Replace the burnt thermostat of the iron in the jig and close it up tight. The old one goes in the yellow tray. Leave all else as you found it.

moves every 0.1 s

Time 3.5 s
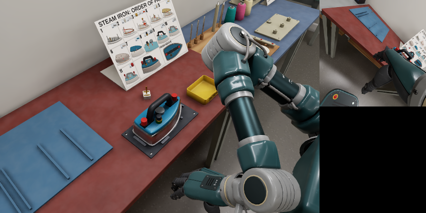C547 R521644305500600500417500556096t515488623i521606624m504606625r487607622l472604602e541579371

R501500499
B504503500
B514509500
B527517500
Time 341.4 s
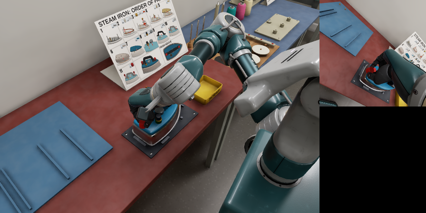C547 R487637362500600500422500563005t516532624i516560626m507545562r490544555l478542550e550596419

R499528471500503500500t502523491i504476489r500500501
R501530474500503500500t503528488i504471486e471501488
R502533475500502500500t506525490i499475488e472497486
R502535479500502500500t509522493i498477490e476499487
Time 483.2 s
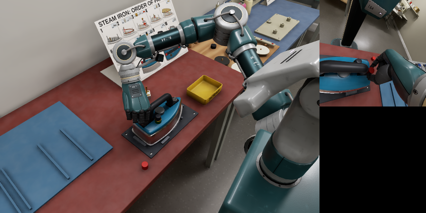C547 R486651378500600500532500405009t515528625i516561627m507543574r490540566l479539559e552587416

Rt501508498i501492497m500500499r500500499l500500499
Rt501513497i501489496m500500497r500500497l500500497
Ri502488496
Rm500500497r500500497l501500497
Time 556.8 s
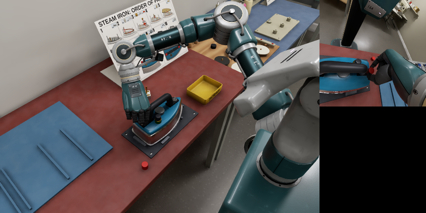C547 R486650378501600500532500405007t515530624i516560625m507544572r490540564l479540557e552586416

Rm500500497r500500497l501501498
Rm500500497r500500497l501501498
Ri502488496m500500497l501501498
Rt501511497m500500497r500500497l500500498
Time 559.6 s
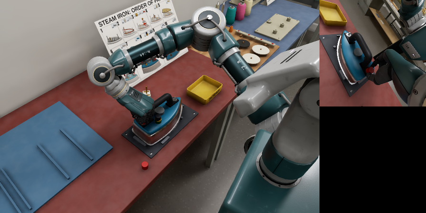C547 R486650378500600500598500481009t517529624i515562626m507545562r490542556l478542551e534586407

Rt500498500i500501500
Rt500497500i500502500
Rt500497500i500504500
Rt500498500i500505499m500500502r500499502l500499502
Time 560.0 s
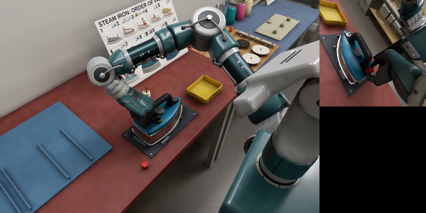C547 R486650378500600500598500481014t516526624i515565626m507545562r490542556l478542551e534586407

Rt499500500m500500504r500499504
Rt499500500m499500507l501498505
Rm499500506r500499506l500499504
hold
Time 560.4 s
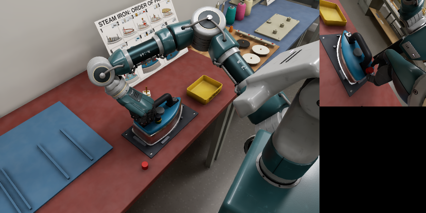C547 R486650378500600500598500481015t516526624i515568625m506545569r490541562l478540556e534586407

R500499499500502500500m500500502r500499505l500500502
R500499499500509500500m500500502r500500502
R501500499501515500500m500500502r500500502l501500502
R501500499501517500500m500500502
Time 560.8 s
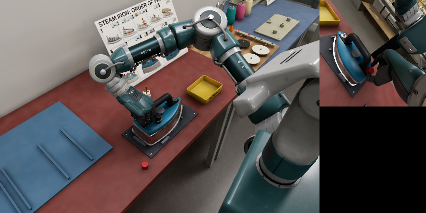C547 R487650378500600500594500466015t516526624i515568625m506544572r490540566l479539559e535586408

R500499499500517500500m500500502
R500499499500517500500
R500500499500517500500
R500500499500517500500m500499501e509498505
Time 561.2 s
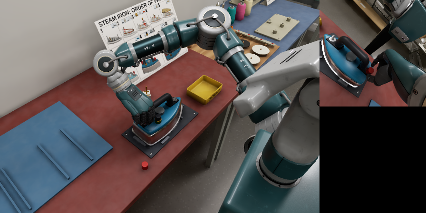C547 R486650378501600500582500443015t516526624i515568625m506544573r490540566l479540559e538587410

R500500499500518500500
R500500498500517501500
R501500499500517501500
R500500499500517500500
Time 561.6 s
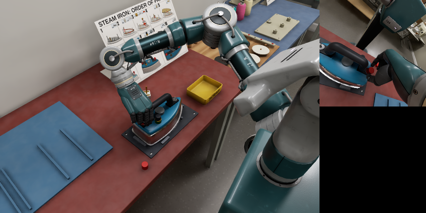C547 R486650378500600500564500423015t516526624i515568625m506543574r490540566l479540559e543586413

R500500499500517500500
R500499499500517500500
R501499499500517500500
R501500498500517500500
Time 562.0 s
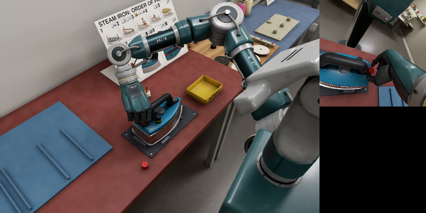C547 R486650378501600500543500410015t516526624i515568625m506543574r490540566l479540559e548586415

R501500499500515500500
R500499499500509501500
hold
R500500498500500500500
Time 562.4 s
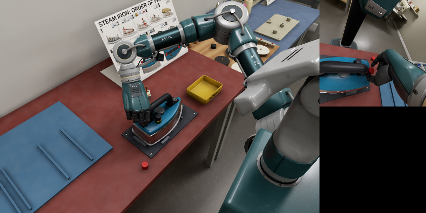C547 R486650378500600500532500405015t516526624i515568625m506543574r490540566l479540559e552586416

hold
Rt500503500i500498500
Rt500504500i500497500
Rt499504500i499497500
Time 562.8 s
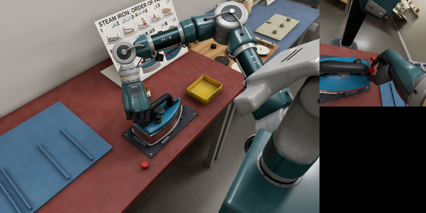C547 R486650378500600500532500405011t516529624i516566625m506543574r490540566l479540559e552586416

Rt499504500i499496500
Rt500499500i500496500
Ri500496500
Ri500496500
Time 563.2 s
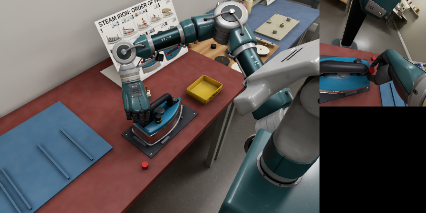C547 R486650378500600500532500405010t515528624i515562625m506543574r490540566l479540559e552586416

Ri501495500
Ri501495500
Rt500504499i500497499
Rt500509498i501493497m500500498r500500498l500500499
